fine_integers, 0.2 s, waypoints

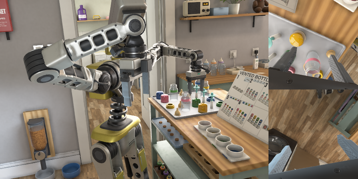R 304 -353 367, 0 0 -100, 0 100 0, 110. L 280 416 156, 0 0 -100, -59 -81 0, 76. Base. Camera 647 -977 598, -47 83 -28, 88 48 -6
30413,-35269,36714,24,-31410,-8,11000,27953,41637,15620,-29834,9766,-5,7612,0,0,0

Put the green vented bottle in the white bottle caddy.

30445,-35222,36728,25,-31415,3,11000,24280,45195,15930,-29862,9679,14,7612,5,5,5
